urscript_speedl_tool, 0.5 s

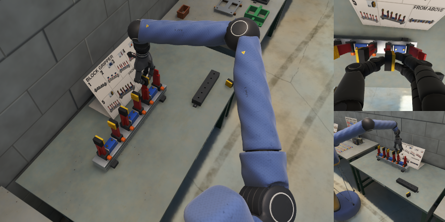R -114 1106 982, -1 100 3, 51 -2 86, 19, tips 0 -20 176, 15 20 178, -15 21 177. Base. Camera 1379, 0 82 57, 100 0 0

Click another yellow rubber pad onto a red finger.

speedl(in_tool([-0.001, 0.000, 0.013, 0.00, 0.00, 0.00]), a=5)
rq_move(248)
set_thumb([0.000, 0.000, 0.000])
set_index([0.000, 0.000, 0.000])
set_middle([0.000, 0.000, 0.000])
set_base([0.000, 0.000, 0.000])
